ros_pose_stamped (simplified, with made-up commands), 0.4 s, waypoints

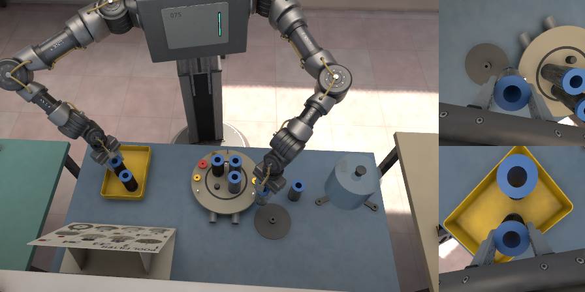R 360 -395 100, 13 16 -98, 76 -65 0, 50. L 598 165 175, 11 -17 -98, -83 -56 1, 51. Base. Camera 1050 -32 1319, -50 5 -86, 13 99 -2
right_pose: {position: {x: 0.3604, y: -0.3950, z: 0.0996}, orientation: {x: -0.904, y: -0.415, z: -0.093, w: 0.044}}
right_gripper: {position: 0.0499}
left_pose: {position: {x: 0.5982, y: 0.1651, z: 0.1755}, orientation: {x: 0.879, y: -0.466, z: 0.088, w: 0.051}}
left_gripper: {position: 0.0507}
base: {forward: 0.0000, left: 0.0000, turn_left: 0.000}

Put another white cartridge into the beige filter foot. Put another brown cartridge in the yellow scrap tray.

right_pose: {position: {x: 0.3596, y: -0.3950, z: 0.0967}, orientation: {x: -0.903, y: -0.417, z: -0.094, w: 0.042}}
right_gripper: {position: 0.0399}
left_pose: {position: {x: 0.6070, y: 0.0632, z: 0.1770}, orientation: {x: 0.878, y: -0.465, z: 0.097, w: 0.051}}
left_gripper: {position: 0.0409}
base: {forward: 0.0004, left: 0.0000, turn_left: 0.000}
